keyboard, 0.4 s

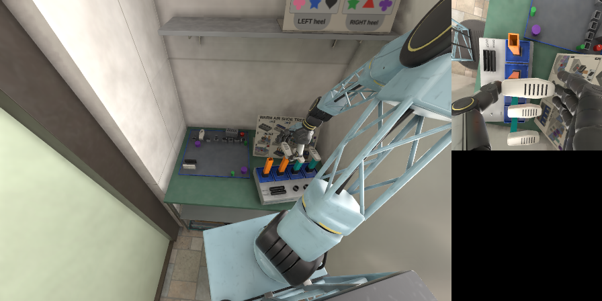R 339 679 570, -23 97 3, -13 -6 99, 98, tips 0 -58 176, 30 68 178, 0 63 177, -30 69 178. Base. Camera 952, 0 77 64, 100 0 0

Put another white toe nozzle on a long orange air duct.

> f10 x15
